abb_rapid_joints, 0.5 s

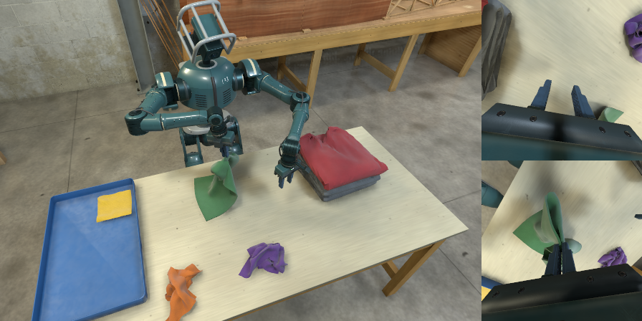R joints 100 28 -89 105 -80 84 -63, 418 -37 1065, 3 15 -99, 63 76 14, 4. L joints 88 27 -92 66 -91 87 57, 583 185 966, 0 0 -100, 32 -95 0, 40. Torso joints 426. Base. Camera 1317 -288 1938, -67 24 -70, 34 94 0
T_ROB_R: MoveAbsJ [100.4,28.1,-89.3,105.5,-79.7,83.9,-63.1], vmax, fine, tool0;
T_ROB_R: g_MoveTo 4.4;
T_ROB_L: MoveAbsJ [88.0,27.5,-91.7,65.5,-90.6,86.7,56.7], vmax, fine, tool0;
T_ROB_L: g_MoveTo 40.5;
Set_torso [425.8];
Set_base [0.0,0.0,0.0];

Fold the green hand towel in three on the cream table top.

T_ROB_R: MoveAbsJ [101.0,29.7,-88.3,106.3,-78.9,84.2,-63.6], vmax, fine, tool0;
T_ROB_R: g_MoveTo 0.0;
Set_base [0.0,-0.2,0.0];
